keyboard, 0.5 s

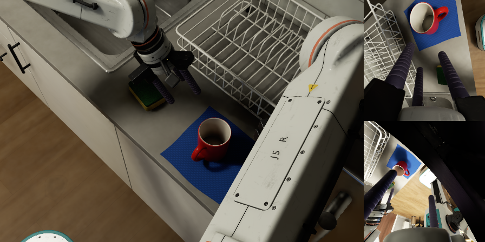R 190 616 293, 0 100 0, 72 0 -70, 116. L 10 790 534, 43 90 -11, -75 29 -60, 60. Camera 1875, 1 87 49, 100 -1 0

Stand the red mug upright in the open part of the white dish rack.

L> d51 f26 s20 i7 e15 l6
